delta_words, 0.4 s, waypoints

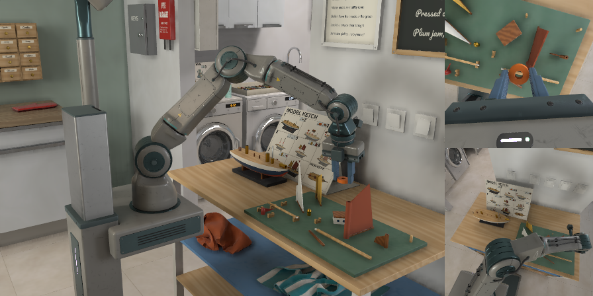R 362 470 1289, 13 98 17, 79 1 -62, 35. Camera 671, 0 28 96, 100 0 0

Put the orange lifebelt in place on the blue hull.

R left 87 down 6 away 126 ccw 7 close 33
